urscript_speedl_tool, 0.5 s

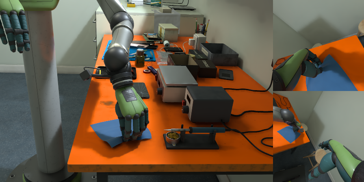R -310 181 698, 0 100 0, 59 0 -81, 96, tips 15 -12 123, 21 106 124, 4 106 125, -13 107 122, -28 104 102. L -12 427 637, 0 100 0, -48 0 88, 4, tips 15 -36 125, 21 -55 125, 4 -55 125, -12 -54 122, -28 -56 109. Camera 1192, 2 41 91, 100 -4 0

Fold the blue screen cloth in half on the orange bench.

speedl(in_tool([0.000, 0.000, 0.000, 0.00, 0.00, 0.00]), a=5) # right
rq_move(0) # right
set_thumb([0.000, 0.000, 0.000]) # right
set_index([0.000, 0.000, 0.000]) # right
set_middle([0.000, 0.000, 0.000]) # right
set_ring([0.000, 0.000, 0.000]) # right
set_little([0.000, 0.000, 0.000]) # right
speedl(in_tool([0.001, 0.009, -0.029, 0.27, 0.00, -0.02]), a=5) # left
rq_move(254) # left
set_thumb([0.000, -0.015, 0.000]) # left
set_index([0.000, 0.013, -0.001]) # left
set_middle([0.000, 0.000, -0.001]) # left
set_ring([0.000, 0.011, 0.000]) # left
set_little([0.001, 0.009, 0.000]) # left
